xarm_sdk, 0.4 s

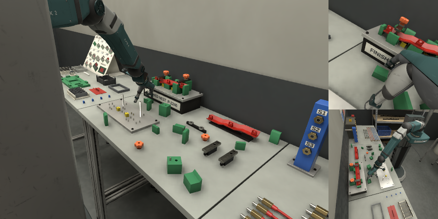R 436 -639 27, 32 4 -95, 9 -100 -1, 69, tips 15 -11 123, 15 104 124, 6 43 74. Base. Camera -444 -50 445, 70 -58 -42, -63 -78 3
arm.set_servo_cartesian([436.1, -638.7, 26.8, -179.2, -18.6, 4.6])
arm.set_gripper_position(613)
arm.move_thumb(14.8, -10.7, 123.4)
arm.move_index(14.7, 103.6, 124.4)
arm.move_middle(6.4, 43.4, 74.0)
base.move(0.0, 0.0, 0.0)

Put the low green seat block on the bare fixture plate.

arm.set_servo_cartesian([436.7, -644.9, 18.4, -179.1, -18.6, 4.2])
arm.set_gripper_position(612)
arm.move_thumb(14.8, -10.8, 123.4)
arm.move_index(14.7, 104.5, 124.0)
arm.move_middle(6.4, 43.4, 73.9)
base.move(-0.1, 0.0, 0.0)
